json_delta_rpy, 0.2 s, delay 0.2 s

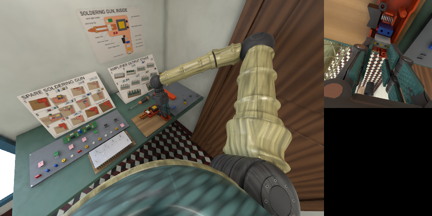R 563 -285 864, -35 -10 -93, 26 -97 1, 26. Base. Head -27 47. Camera 122 -37 1454, 61 -30 -73, -45 -89 0

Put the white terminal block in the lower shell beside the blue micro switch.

{"arm": {"position": {"x": 0.7, "y": 0.3, "z": -2.8}, "grip": 0.18}}
